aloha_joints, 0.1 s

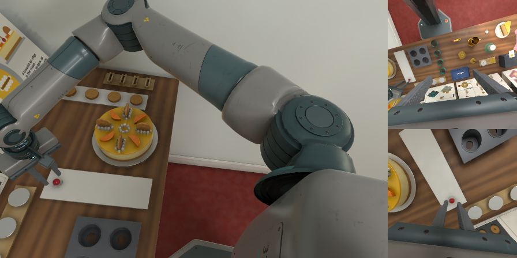R joints 85 39 -108 96 -96 70 -91, 613 -234 69, -1 0 -100, 50 87 -1, 28. L joints 96 43 -62 120 -69 115 -97, 476 216 432, 0 0 -100, 0 100 0, 128. Torso joints 775. Base. Camera 245 -4 801, -1 -56 -83, -98 -17 13
[1.678, 0.747, -1.088, 2.086, -1.204, 2.003, -1.702, 1.00, 1.483, 0.681, -1.878, 1.676, -1.678, 1.227, -1.594, 0.22, 0.775, 0.000, 0.000, 0.000]

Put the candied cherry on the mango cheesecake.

[1.679, 0.747, -1.087, 2.085, -1.204, 2.003, -1.702, 1.00, 1.467, 0.674, -1.888, 1.664, -1.699, 1.201, -1.591, 0.22, 0.775, 0.000, 0.000, 0.001]
